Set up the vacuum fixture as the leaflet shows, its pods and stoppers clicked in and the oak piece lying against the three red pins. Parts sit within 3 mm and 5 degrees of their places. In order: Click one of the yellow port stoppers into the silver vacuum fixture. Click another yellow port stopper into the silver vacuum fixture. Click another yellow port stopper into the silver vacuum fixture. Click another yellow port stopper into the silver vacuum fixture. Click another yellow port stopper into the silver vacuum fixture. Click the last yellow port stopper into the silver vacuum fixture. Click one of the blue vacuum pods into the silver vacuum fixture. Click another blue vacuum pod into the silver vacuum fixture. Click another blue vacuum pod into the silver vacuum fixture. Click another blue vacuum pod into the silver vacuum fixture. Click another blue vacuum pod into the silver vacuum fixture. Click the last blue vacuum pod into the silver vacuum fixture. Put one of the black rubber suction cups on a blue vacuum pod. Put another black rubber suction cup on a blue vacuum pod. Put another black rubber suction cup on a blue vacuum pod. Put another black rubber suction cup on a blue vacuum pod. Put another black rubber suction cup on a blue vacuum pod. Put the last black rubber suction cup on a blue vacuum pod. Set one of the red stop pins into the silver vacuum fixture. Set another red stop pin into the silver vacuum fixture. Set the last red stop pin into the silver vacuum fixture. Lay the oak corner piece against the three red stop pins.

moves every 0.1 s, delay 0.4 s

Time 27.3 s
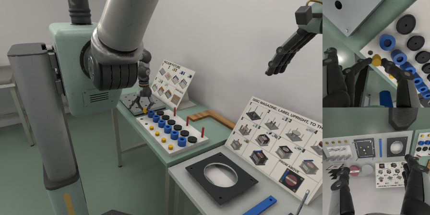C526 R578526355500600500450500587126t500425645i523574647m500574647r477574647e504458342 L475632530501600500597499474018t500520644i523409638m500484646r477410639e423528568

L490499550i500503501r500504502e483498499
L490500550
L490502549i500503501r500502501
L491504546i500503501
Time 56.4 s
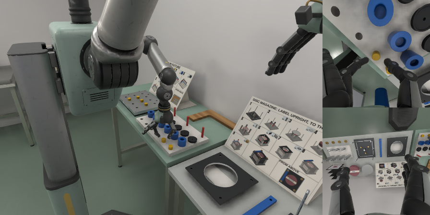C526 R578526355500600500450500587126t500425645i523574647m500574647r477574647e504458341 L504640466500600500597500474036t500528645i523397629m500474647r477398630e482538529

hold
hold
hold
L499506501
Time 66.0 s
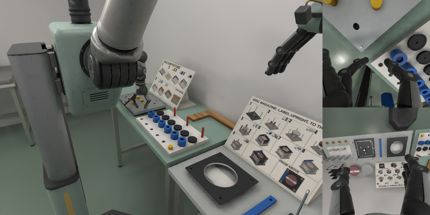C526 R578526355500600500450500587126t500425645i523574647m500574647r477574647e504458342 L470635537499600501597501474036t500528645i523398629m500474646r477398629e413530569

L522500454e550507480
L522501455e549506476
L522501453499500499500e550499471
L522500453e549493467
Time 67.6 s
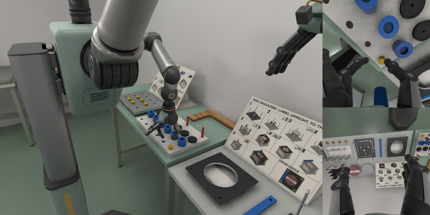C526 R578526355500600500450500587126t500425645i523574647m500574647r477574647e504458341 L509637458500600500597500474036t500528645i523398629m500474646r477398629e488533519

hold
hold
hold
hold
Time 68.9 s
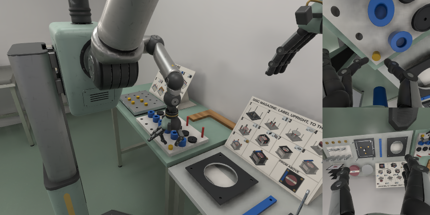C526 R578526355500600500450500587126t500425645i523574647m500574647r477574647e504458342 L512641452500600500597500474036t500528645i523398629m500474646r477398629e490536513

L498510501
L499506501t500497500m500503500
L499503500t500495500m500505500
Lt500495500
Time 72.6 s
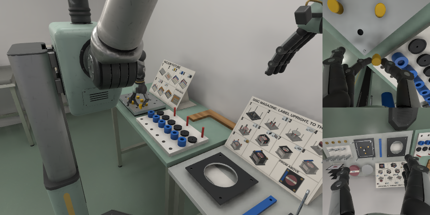C526 R578526355500600500450500587126t500425645i523574647m500574647r477574647e504458341 L466634546499600500597501474019t500520645i523422645m500483646r477422645e406526569

L497507504
hold
hold
hold
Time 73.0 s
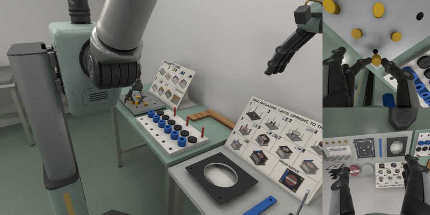C526 R578526355500600500450500587126t500425645i523574647m500574647r477574647e504458342 L459636560499600500597501474019t500520645i523423645m500483646r477422645e396528567

L499499500
hold
L500500499500500501500
L501501498
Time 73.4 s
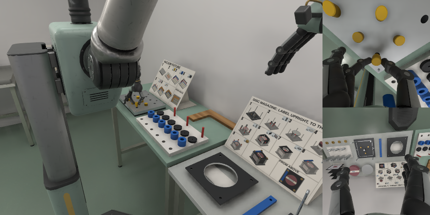C526 R578526355500600500450500587126t500425645i523574647m500574647r477574647e504458342 L458638561499600501597501474019t500520645i523423645m500483646r477422645e396529567

L501502498
L500504499
L499505499
L499505499
L499505499
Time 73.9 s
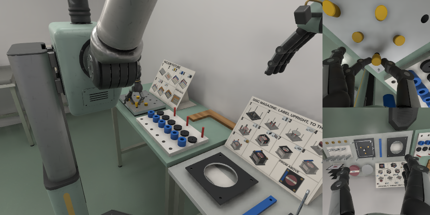C526 R578526355500600500450500587126t500425645i523574647m500574647r477574647e504458342 L458638561498600501597502474019t500520645i523423645m500483646r477422645e397529568

L499505500t500493498m500512496
L499505500t500494498m500511496
L499505500
L499505500e502505500
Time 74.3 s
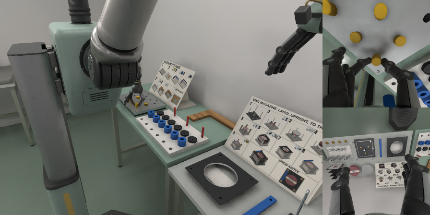C526 R578526355500600500450500587126t500425645i523574647m500574647r477574647e504458342 L459640561498600501597502474019t500520645i523423645m500483646r477422645e398529568

L499505500e502506500
L499505500t500493498m500513496e502505500
L499505500t500492498m500515495e502504500
Lt500490497m500517493
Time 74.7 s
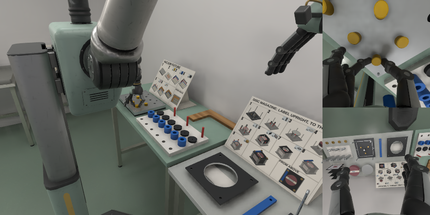C526 R578526355500600500450500587126t500425645i523574647m500574647r477574647e504458342 L459643561498600500597502474019t500520645i523423645m500483646r477422645e399530568

Lt500489496m500520492
Lt500488495m500521491
Lt500490497m500517494
L498502500t500497499m500506498
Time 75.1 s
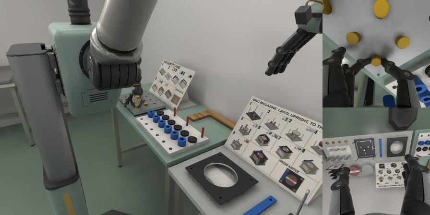C526 R578526355500600500450500587126t500425645i523574647m500574647r477574647e504458342 L459644561499600501597502474018t500519644i523423645m500483646r477422645e399532568

L498500500t500501500m500500501
Lt500501500m500499500
Lt500501500
Lt500501500m500499499
Lt500503500m500497500
Lt500507500i500492496m500493500r500492496
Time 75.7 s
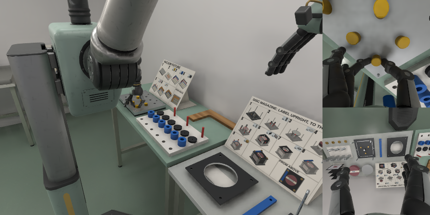C526 R578526355500600500450500587126t500425645i523574647m500574647r477574647e504458342 L459644561498600501597502474020t500520644i523423645m500482646r477422645e398532568

L499499500t500509501i500484491m500494501r500484491
L500493499t500509502i500483490r500483490
L502486497t500507501i500484489r500485490
L509484489t500501500r500490493
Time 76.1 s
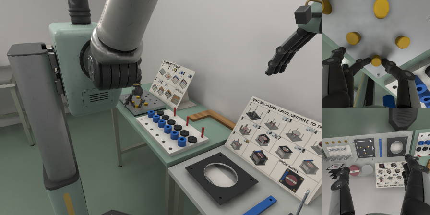C526 R578526355500600500450500587126t500425645i523574647m500574647r477574647e504458342 L459644561499600501597502474023t500521644i523423645m500480646r477422645e398532568

L518486480t500499500i500493494r500493495
L527488472t500498500i500496497r500496497
L532490467500500499500t500501500m500497500
L535492465t500505500i500499499m500493500
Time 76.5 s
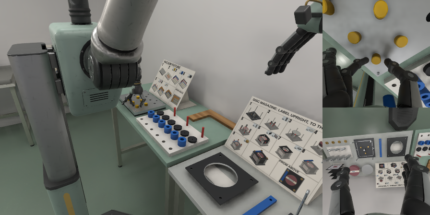C526 R578526356500600500450500587126t500425645i523574647m500574647r477574647e504458342 L459641560499600501597502474037t500529645i523405635m500475647r477405635e397531568

L533494465t500508500m500491500
L529496468499500499500t500507500e541498496
L522499476
L514504485m500498500
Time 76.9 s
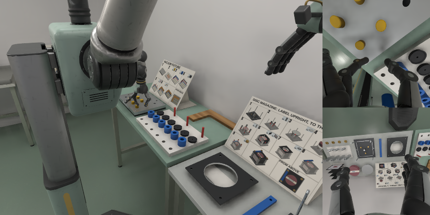C526 R578526355500600500450500587126t500425645i523574647m500574647r477574647e504458342 L470636549499600501597501474037t500529645i523397629m500474647r477398630e409530569

L506509491
L502506497
hold
L499500500
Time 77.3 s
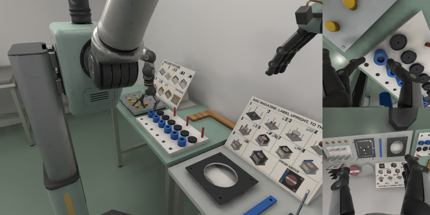C526 R578526355500600500450500587126t500425645i523574647m500574647r477574647e504458342 L483634536500600500597500474052t500536645i523398629m500466647r477398629e425530567

hold
hold
hold
L498506501
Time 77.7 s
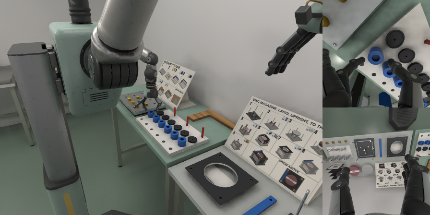C526 R578526355500600500450500587126t500425645i523574647m500574647r477574647e504458341 L485637534500600500597500474053t500537645i523398629m500465647r477398629e429531567

L497511501
L498511500
L499508500t500498500m500502500
L498505500t500495500m500505500
hold
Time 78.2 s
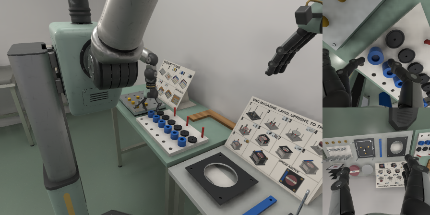C526 R578526355500600500450500587126t500425645i523574647m500574647r477574647e504458341 L485638534500600500597500474054t500537645i523398629m500465647r477398629e429532566

L499500500t500495500m500505500
Lt500495500m500505500
Lt500495500m500505500
Lt500495500m500505500
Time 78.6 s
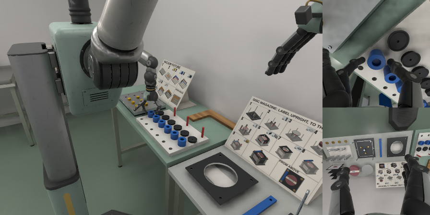C526 R578526355500600500450500587126t500425645i523574647m500574647r477574647e504458341 L485642534500600500597500474052t500536645i523398629m500466647r477398629e429534566

Lt500498499m500504499
L499498500t500493498i500503503m500512496r500502502
L499493499t500487496i500505504m500521493r500505504
L499486500t500485495i500506505m500523492r500506505
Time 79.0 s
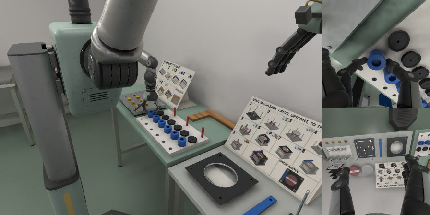C526 R578526355500600500450500587126t500425645i523574647m500574647r477574647e504458341 L485642534500600500597500474039t500530645i523398629m500472647r477398629e429534566

L497477505t500484496i500506505r500506505
L495472512i500506505r500506505
L493474528i500507505r500506505
L489481542t500485496i500507504r500506504
L486488551i500507504r500504503e473491502
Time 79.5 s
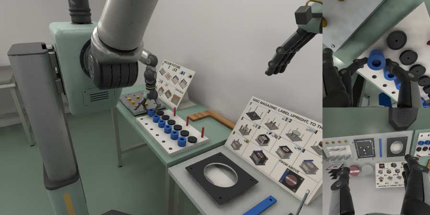C526 R578526355500600500450500587126t500425645i523574647m500574647r477574647e504458341 L484638534500600500597500474037t500529644i523403633m500474646r477403634e428532566

L485494553i500507504r500503502
L485498553i500507504r500503502
L485499553i500507504r500501501
L486498554i500506503r500501501
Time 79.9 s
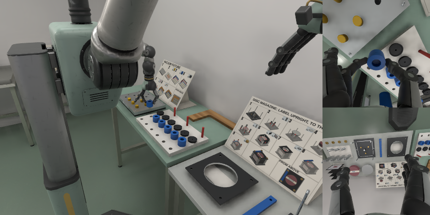C526 R578526355500600500450500587126t500425645i523574647m500574647r477574647e504458341 L481628548500600500597500474036t500528645i523411639m500474646r477410639e419528568

L487499553
L486499553501500501500i500503501r500500499
L486499554
L486499552r500501500e510498500
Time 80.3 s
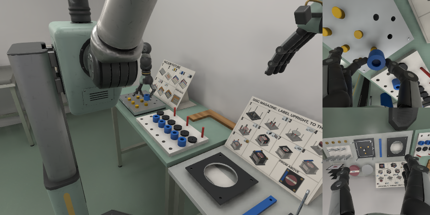C526 R578526355500600500450500587126t500425645i523574647m500574647r477574647e504458341 L475628572500600499597500474036t500528645i523419644m500474646r477411640e409526569

L486500551r500506503e514498501
L487501551
L489503547r500506503
L490507539r500505502
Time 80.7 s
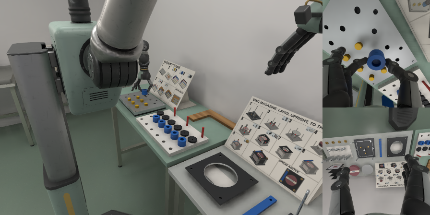C526 R578526356500600500450500587126t500425645i523574647m500574647r477574647e504458341 L470628596499600499597501474036t500528645i523423645m500474646r477413640e408527569

L492510529
L495511517
L497510507
hold
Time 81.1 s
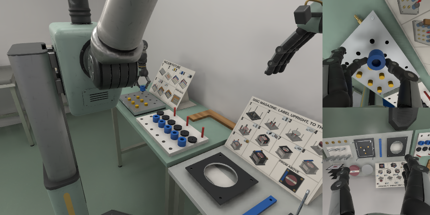C526 R578526356500600500450500587126t500425645i523574647m500574647r477574647e504458342 L464629617499600499597500474036t500528645i523423645m500474646r477419644e416528568

hold
hold
hold
hold
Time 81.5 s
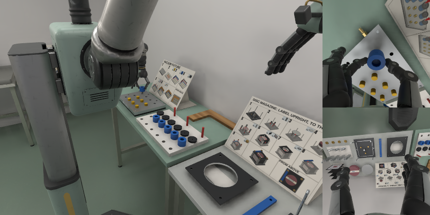C526 R578526356500600500450500587126t500425645i523574647m500574647r477574647e504458342 L463634624499600500597501474036t500528645i523423645m500474646r477422645e424532567

hold
L500499498
L500499497
hold
hold
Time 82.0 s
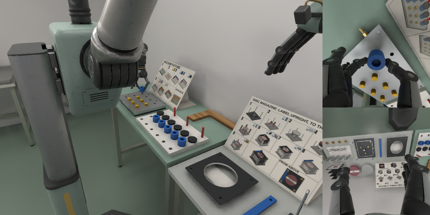C526 R578526356500600500450500587126t500425645i523574647m500574647r477574647e504458342 L462634624499600500597501474036t500528645i523423645m500474646r477422645e423532567

hold
L500499499
L500501499
L499503499
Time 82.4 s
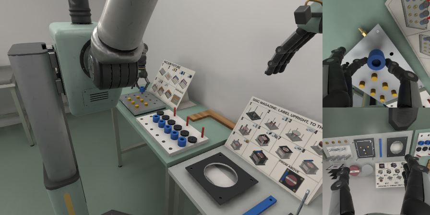C526 R578526356500600500450500587126t500425645i523574647m500574647r477574647e504458342 L463634624499600500597501474036t500528645i523423645m500474646r477422645e423532567

L499503499
L499503499
L499504499
L499505499
L499505499
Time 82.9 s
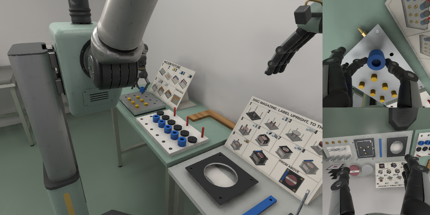C526 R578526356500600500450500587126t500425645i523574647m500574647r477574647e504458342 L463635624499600500597501474036t500528645i523423645m500474646r477422645e424533567

L500504499
L500504499
L499504498
L499505498
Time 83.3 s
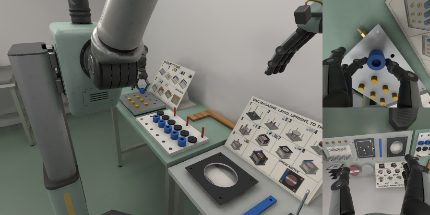C526 R578526356500600500450500587126t500425645i523574647m500574647r477574647e504458342 L463638624499600500597501474036t500528645i523423645m500474646r477422645e425534567

L499505499
hold
hold
hold
